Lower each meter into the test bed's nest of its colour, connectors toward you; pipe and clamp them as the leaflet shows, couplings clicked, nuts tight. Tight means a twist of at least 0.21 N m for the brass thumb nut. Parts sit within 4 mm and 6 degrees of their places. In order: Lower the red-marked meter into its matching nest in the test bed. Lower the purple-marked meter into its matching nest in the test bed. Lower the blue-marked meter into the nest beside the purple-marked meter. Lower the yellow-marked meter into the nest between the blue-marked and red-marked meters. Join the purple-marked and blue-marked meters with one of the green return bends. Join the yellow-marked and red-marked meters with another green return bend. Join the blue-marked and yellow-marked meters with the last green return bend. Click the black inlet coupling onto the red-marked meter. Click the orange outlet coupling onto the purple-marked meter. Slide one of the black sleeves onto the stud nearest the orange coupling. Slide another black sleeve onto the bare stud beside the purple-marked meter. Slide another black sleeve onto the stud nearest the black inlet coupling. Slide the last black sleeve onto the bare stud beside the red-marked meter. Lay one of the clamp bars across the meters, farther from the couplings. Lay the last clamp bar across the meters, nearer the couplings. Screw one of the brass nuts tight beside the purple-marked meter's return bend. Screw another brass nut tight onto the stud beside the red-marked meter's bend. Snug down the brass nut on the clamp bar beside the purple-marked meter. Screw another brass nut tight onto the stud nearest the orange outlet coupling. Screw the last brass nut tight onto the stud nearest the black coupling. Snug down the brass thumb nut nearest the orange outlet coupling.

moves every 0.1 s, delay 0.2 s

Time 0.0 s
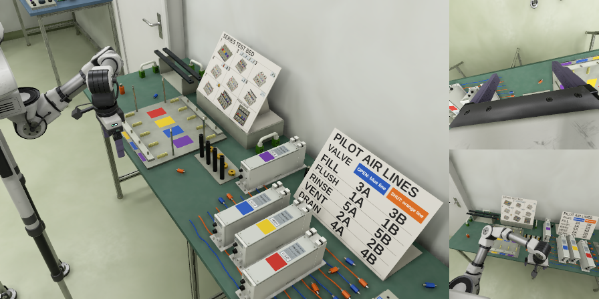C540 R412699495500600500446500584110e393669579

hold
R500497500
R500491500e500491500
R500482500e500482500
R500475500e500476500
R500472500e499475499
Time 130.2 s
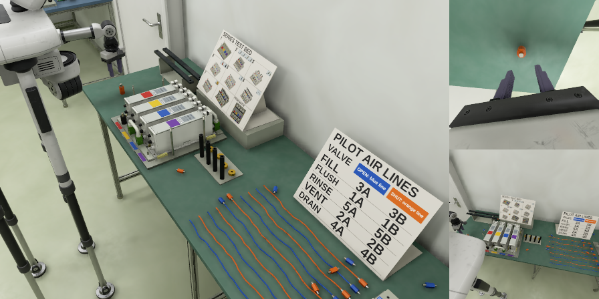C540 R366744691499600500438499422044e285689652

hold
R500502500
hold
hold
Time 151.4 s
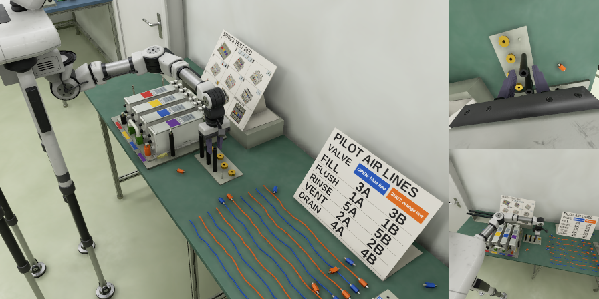C540 R491743541500600500416500446034e432682610

hold
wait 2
R500500500500499500466
hold
hold
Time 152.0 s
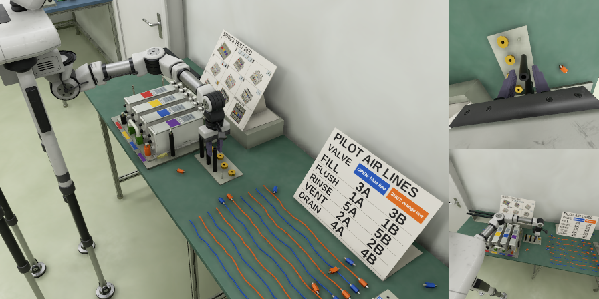C540 R491745541500600500416500446034e432684610

hold
hold
hold
hold
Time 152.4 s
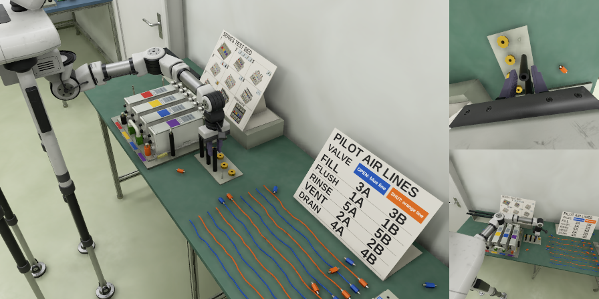C540 R491745541500600500416500446023e432684610

hold
R500494500
R500482500
R500466500
R500451500
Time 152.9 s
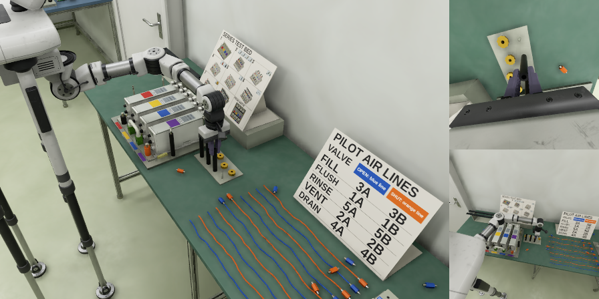C540 R491745541500600500416500446017e432683610

R499443503
R497443509
R494449519
R491456530500500500500
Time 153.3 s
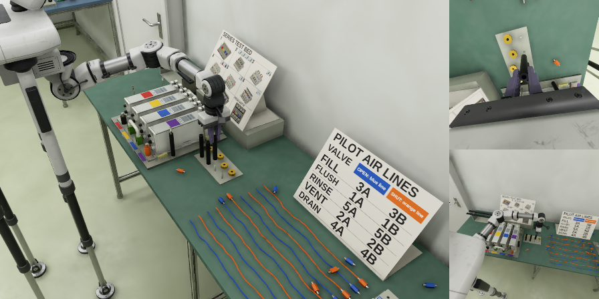C540 R491724542500600500416500446017e430672610

R488465542e483486532
R485474551
R483483557
R483489559
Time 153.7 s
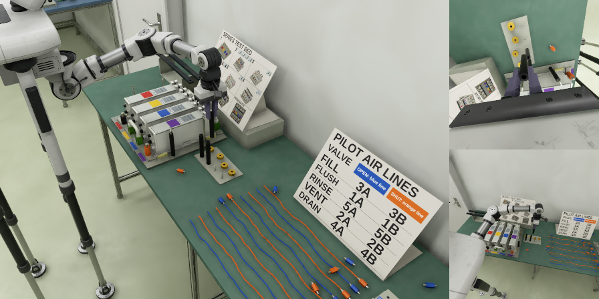C540 R487708553501600500416501446017e425666618

R485494552
R488500540
R492505526
R496509513
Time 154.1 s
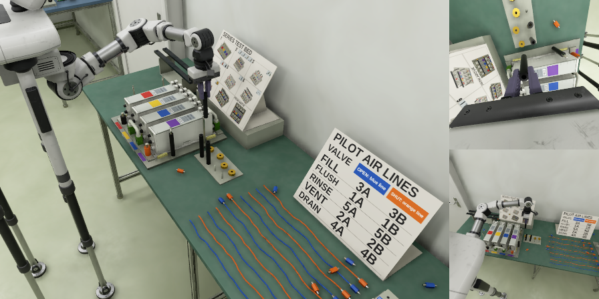C540 R481703576501600500416501446017e414664635

R499508505
hold
R500501500
hold
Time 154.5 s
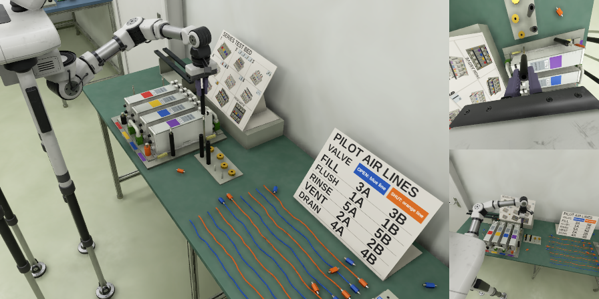C540 R478705583500600500416500446017e411665641

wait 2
R501506501
R501511501
R501513501
R500510500
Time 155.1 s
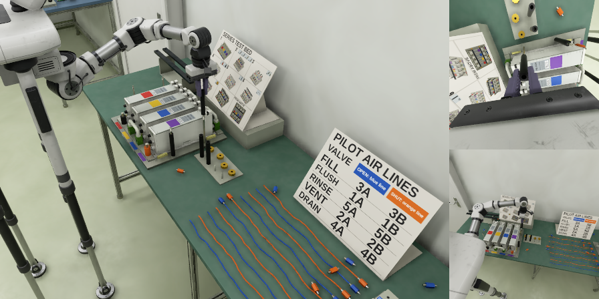C540 R478706583500600500416500446017e411666641

hold
R500502500
hold
R500500500
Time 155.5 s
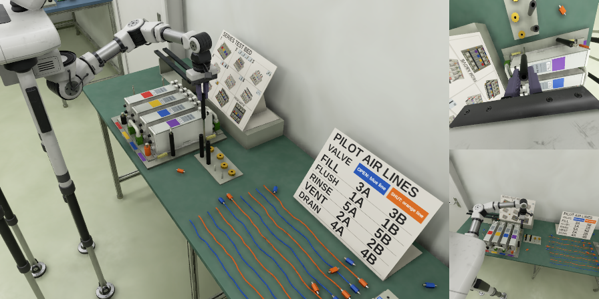C540 R479710583500600500416500446017e411668642

R500501500
R500511500
R500524500
R500536500
R500542500
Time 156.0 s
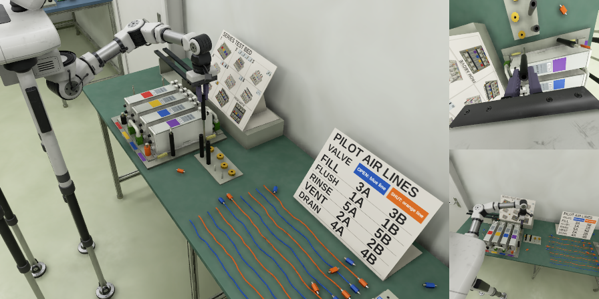C540 R479713583500600500416500446017e411668642

R500546500
R500545500
R500539500
R500531500
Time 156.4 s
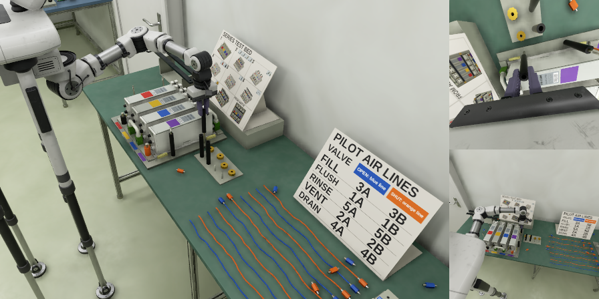C540 R479731583500600500416500446017e412676644

R499522500
R500515500
R500507501
hold
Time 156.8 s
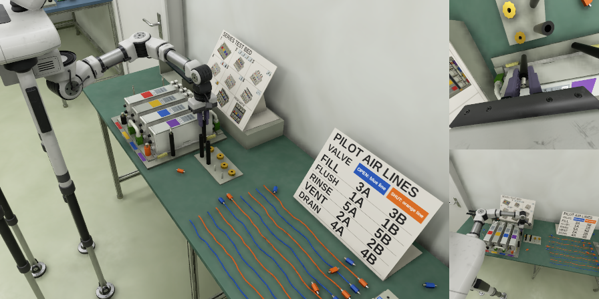C540 R479743583500600500416500446017e412682645

hold
R500500500500500500517
hold
hold
hold
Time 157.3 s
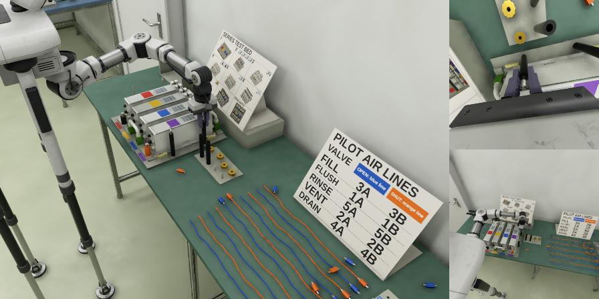C540 R479744584500600500416500446017e412683646

hold
hold
R500493500
R500481500
R501468498
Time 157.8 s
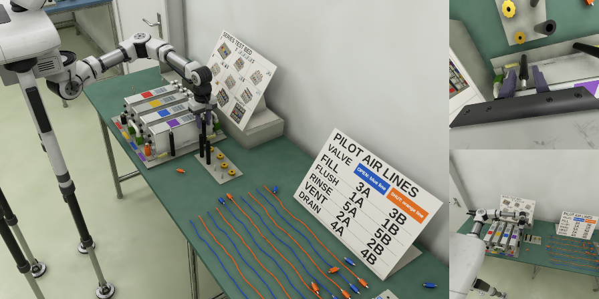C540 R479744584500600500416500446034e412683646

R501459494
R503462482
R506476467
R508493453
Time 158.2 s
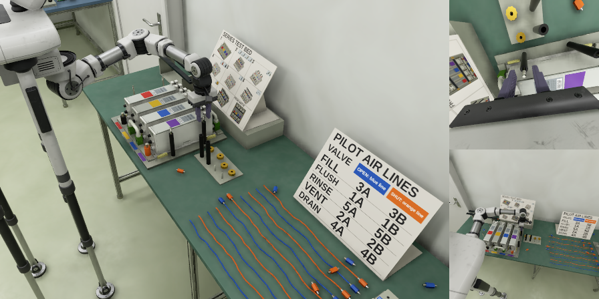C540 R479732583500600500416500446034e412678644

R510507444
R509514446
R507516457
R505515473
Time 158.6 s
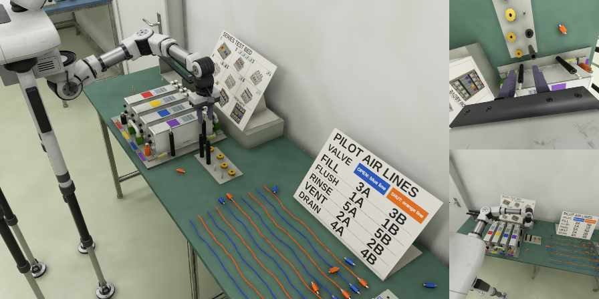C540 R482727565500600500416500446034e421675632

R503514487
R501510495
hold
hold
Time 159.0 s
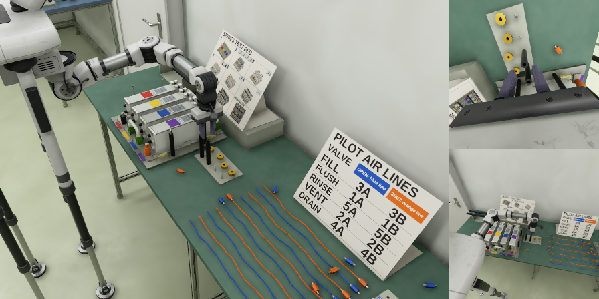C540 R484734552500600500416500446034e426678622

hold
R500508500501501500500
R500516500
R499521500
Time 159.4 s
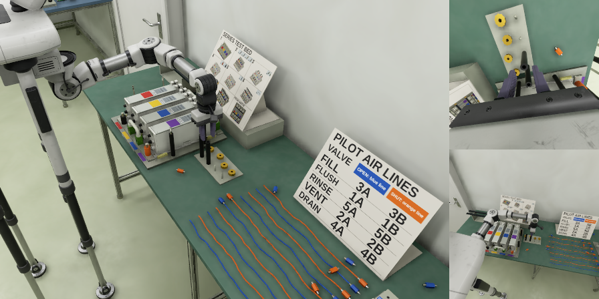C540 R484735552500600500416500446034e427678622

R499519500
R500516501
R500513500e501509501
R500507500e501509501
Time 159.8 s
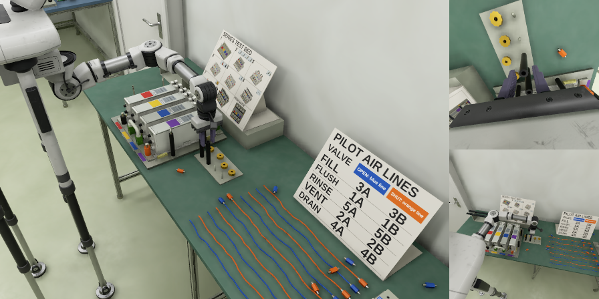C540 R484743552500600501415501447034e427681622

Re500504501
hold
hold
R500500500500500500466
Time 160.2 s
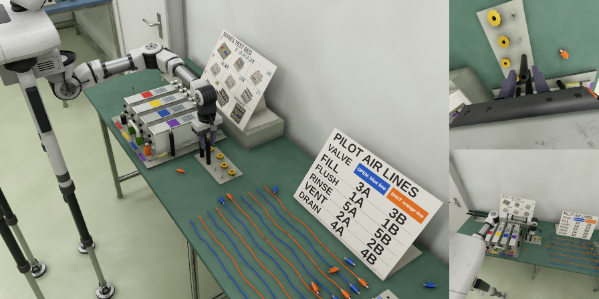C540 R484745552500600501415501447034e427684623

hold
hold
hold
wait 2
R500498500
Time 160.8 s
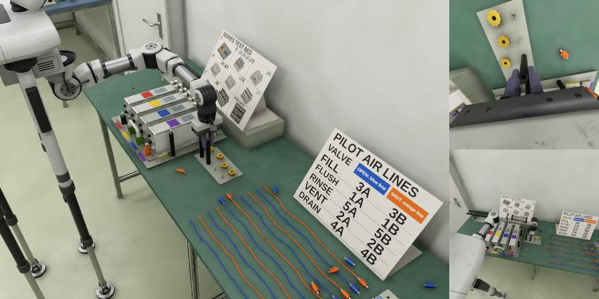C540 R484745552500600501415501447017e427684623

R500488500
R500474500
R500457500
R499446501
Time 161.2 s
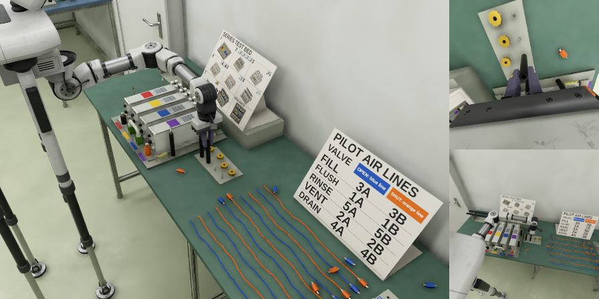C540 R484742552500600501415501447017e427683623

R495443505
R490446511
R482454519
R474463527
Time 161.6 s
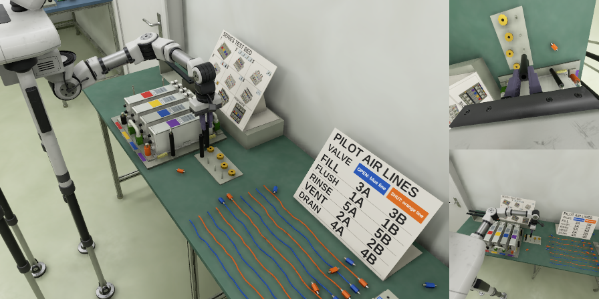C540 R483721553501600501415501447017e425673622

R466474535
R460482542
R456490546
R454495548
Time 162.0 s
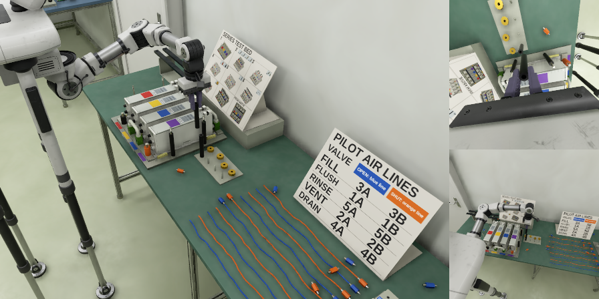C540 R471707565501600501415501447017e417665633

R453498548
R453498549e451509542
R453498548
R454498548499500501500
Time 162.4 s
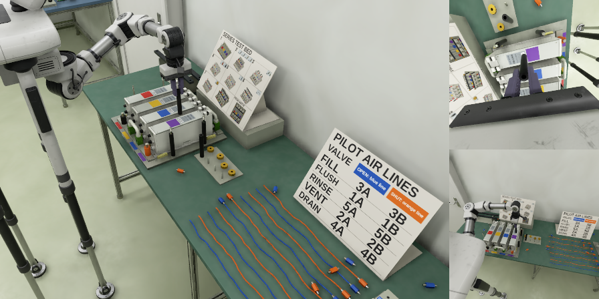C540 R452705585501600501415502447017e399664652

R454499549e433498528
R454499549e429497523
R453498548e424494516
R453498548e425501511
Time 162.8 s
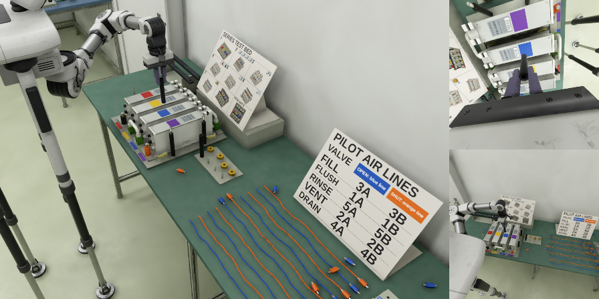C540 R434704605501600500415501447017e375667666

R454498548e422498503
R454498548e423499496
R455498547e425496488
R458498544e434502486
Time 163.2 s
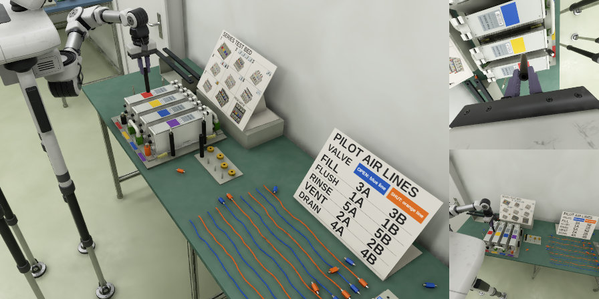C540 R415703624501600500415501447017e344667671

R466502536e447499483
R475505526e462500486
R486508515e479501492
R494509507
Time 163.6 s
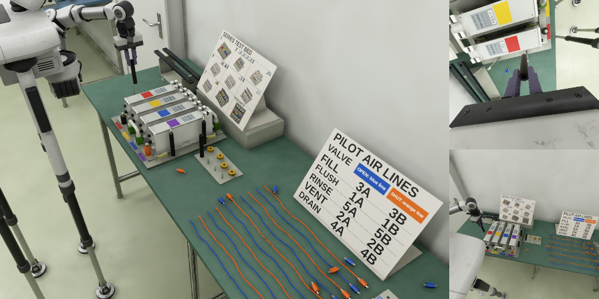C540 R398703642501600500415500447017e313666664

R498507502
hold
hold
hold
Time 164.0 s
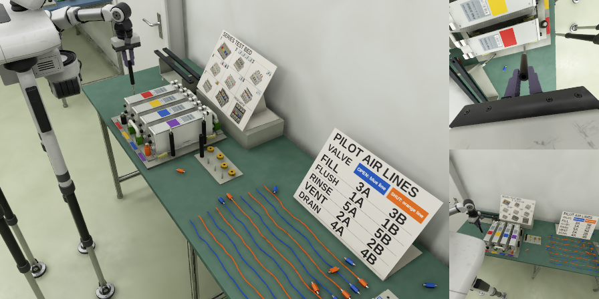C540 R396706643500600500415500447017e310668664

R500506500
R499511500501500500500
R499513500
R500510500
R500506500
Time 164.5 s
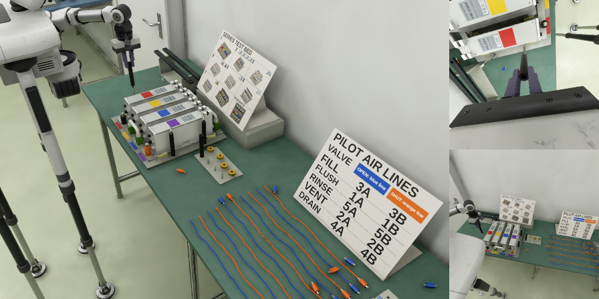C540 R396708643500600500415500447017e310669664

hold
hold
hold
R500511500
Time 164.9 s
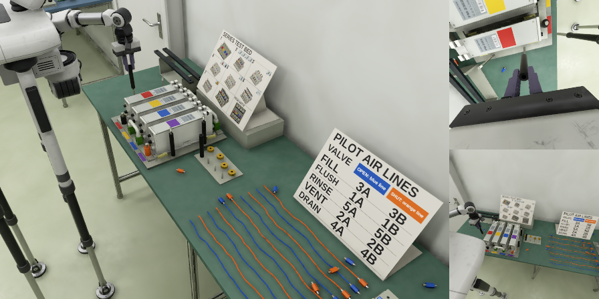C540 R396711643500600501415501447017e309670664

R500524500
R500536500
R500542500
R500545500
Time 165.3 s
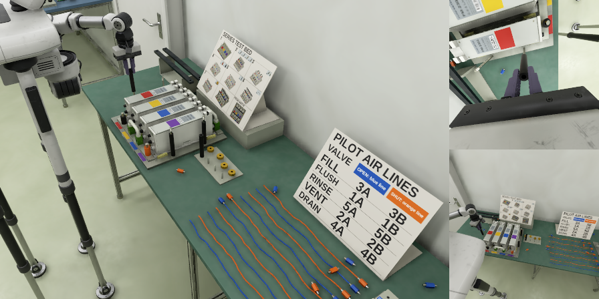C540 R396719643500600501415501447017e309674665

R500545499
R500539499
R500531499
R500522500
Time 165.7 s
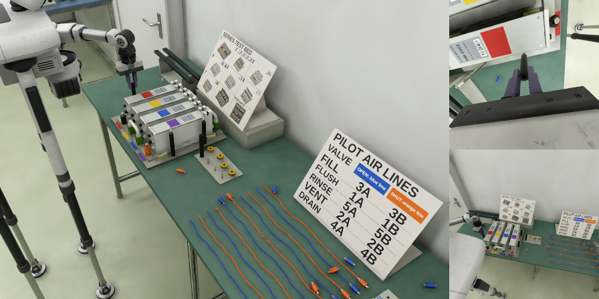C540 R396736643500600501416501447017e309681666

R500514500
R500507500
hold
hold
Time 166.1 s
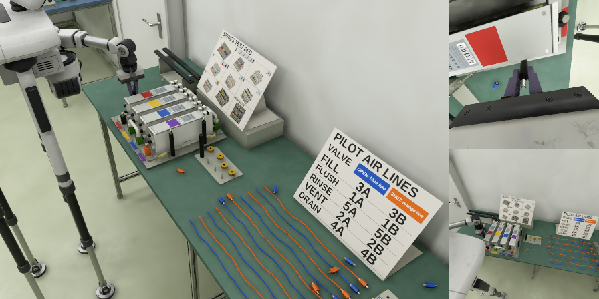C540 R396744643500600501415501447017e308685667

R500501500500500500517
hold
hold
hold
hold
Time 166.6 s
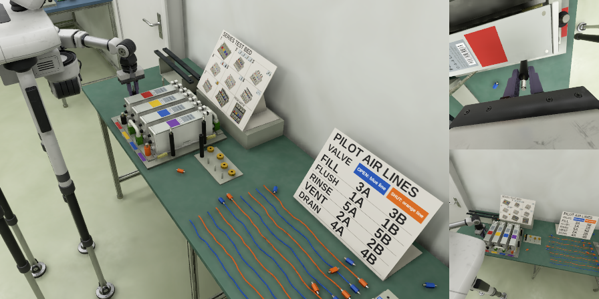C540 R396744643500600501415501447027e308686667

hold
R500498500
R500488500
R500475500
R503462497
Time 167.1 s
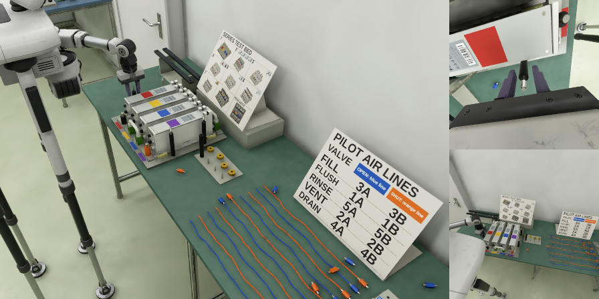C540 R396744643500600501415501447034e308686667

R508456493
R519463482
R529476471
R539490462
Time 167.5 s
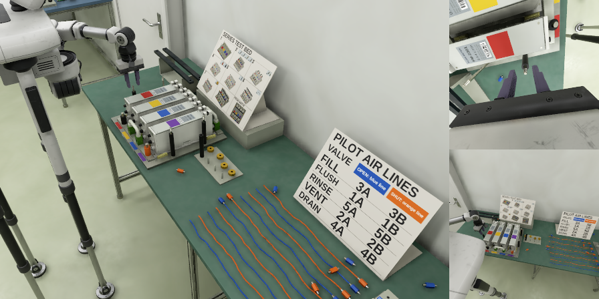C540 R398728641501600501416501446034e310679667

R545499457
R548504453
R548505452499500500500
R547505452
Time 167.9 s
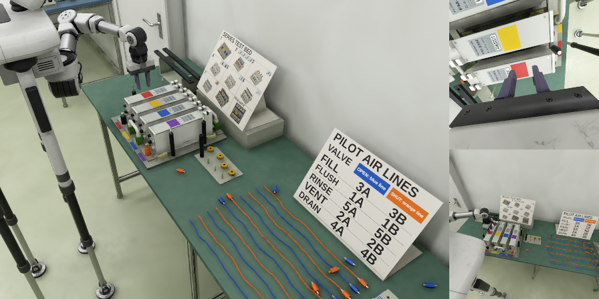C540 R417725623500600501415501447034e341668671

R548505453
R548505453e573499482
R548505453e572513480
R548506453e568514475
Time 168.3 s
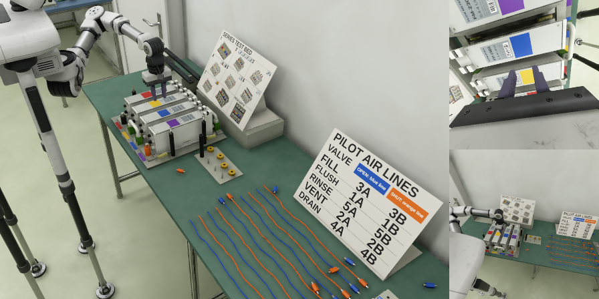C540 R436727603499600501415500447034e372664666

R548506453e563508468
R548505453
R548505453
R547506455
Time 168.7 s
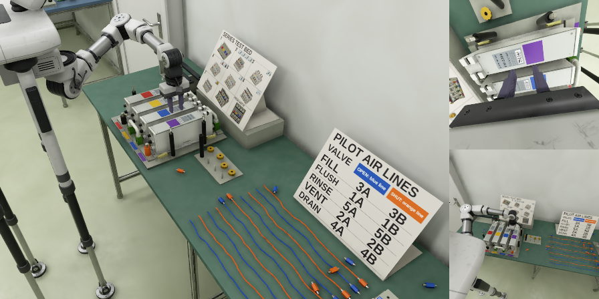C540 R453728586499600500415500447034e393668658

R545506458
R536507466
R526509475
R515511487
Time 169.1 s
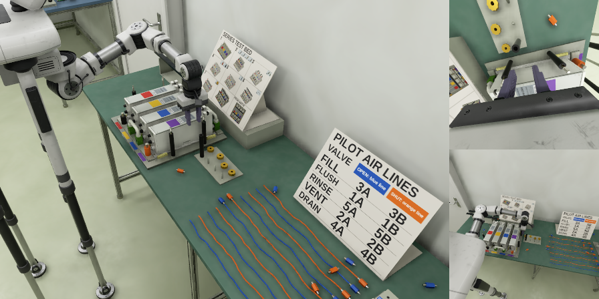C540 R472730568499600500415499447034e413670640

R507511495
R502507499
hold
hold
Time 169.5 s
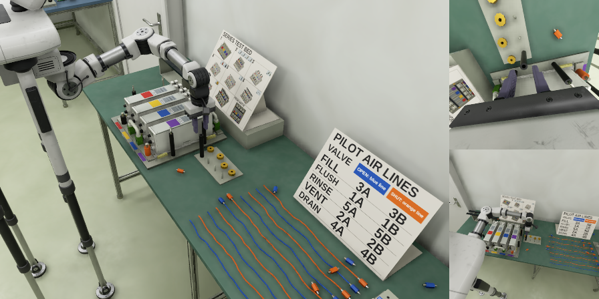C540 R477735563500600500415500447034e420673633

hold
R500508501
R500516501
R500521500
R500520500
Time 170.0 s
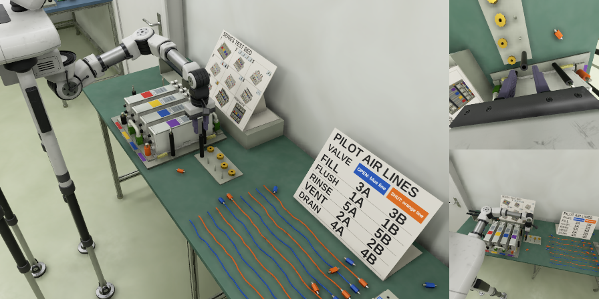C540 R477736563500600500415500447034e420673633

R500517500
R500513500
hold
R500502500
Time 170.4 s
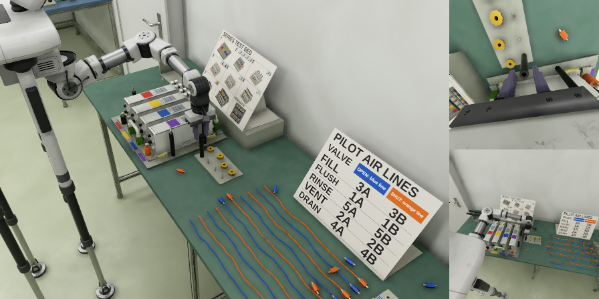C540 R477744563500600500415500447034e421678633

hold
hold
R500500500500500500466
hold
hold
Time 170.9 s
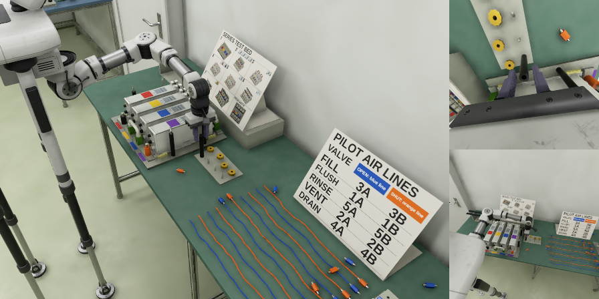C540 R477745563500600500415500447034e421678633

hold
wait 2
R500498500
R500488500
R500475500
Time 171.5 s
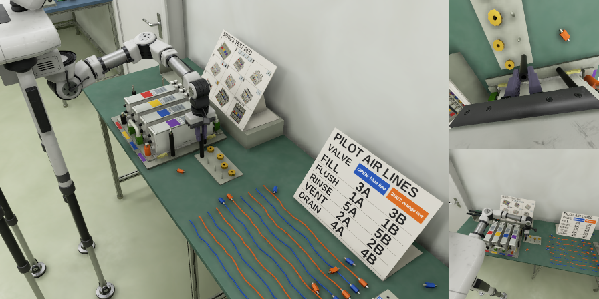C540 R477745563500600500415500447017e421678633

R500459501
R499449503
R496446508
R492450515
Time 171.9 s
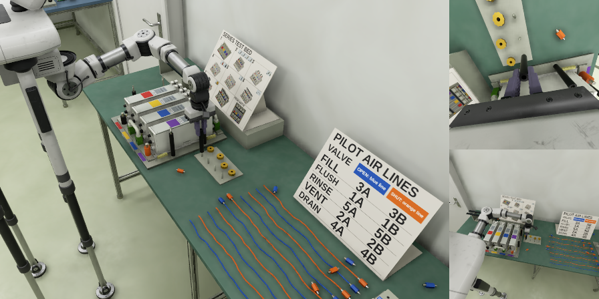C540 R477736563500600500415500447017e420673633

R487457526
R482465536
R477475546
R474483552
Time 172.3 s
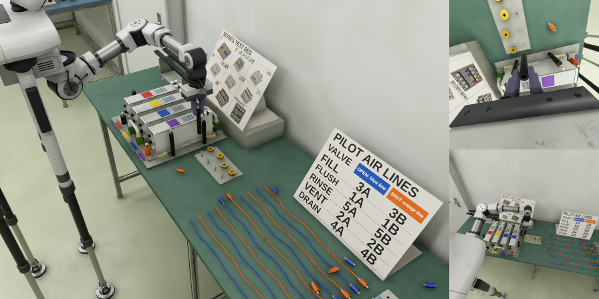C540 R474715569500600500415500447018e413663637

R472489557
R472493558
R471496558
R471497558
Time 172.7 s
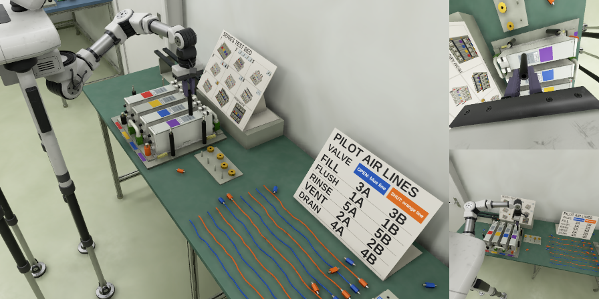C540 R464707590501600500415501447017e397660651

R471496558
R472496558
R472496558
R472496558
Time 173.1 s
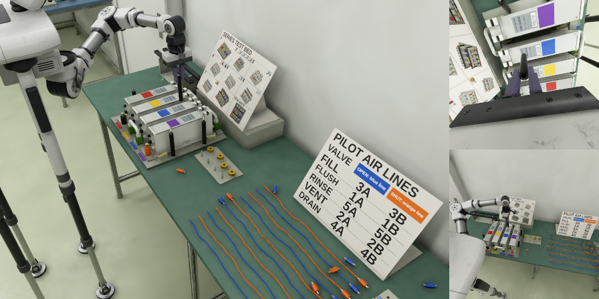C540 R452705614500600500415500447017e377662663

R471496558500499500500
R471496557
R472496556e457496502
R474497553e462494499
